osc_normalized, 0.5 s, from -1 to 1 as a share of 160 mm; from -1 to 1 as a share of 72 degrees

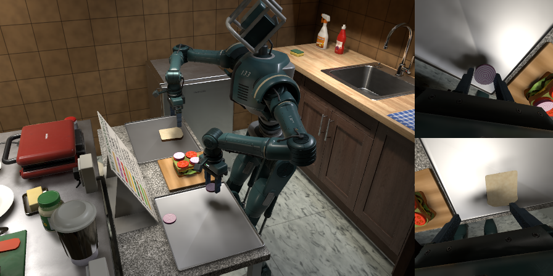R 393 -119 132, 0 0 -100, 10 -100 0, 110. L 334 344 79, 0 0 -100, 42 -91 0, 45. Base. Camera 601 1332 915, -21 -83 -52, -97 24 0

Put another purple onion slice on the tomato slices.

[0.000, 0.000, 0.000, 0.000, 0.000, 0.000, -1.00, 0.283, -0.654, 0.137, 0.006, 0.001, 0.201, 0.19, 0.000, 0.000, 0.000]
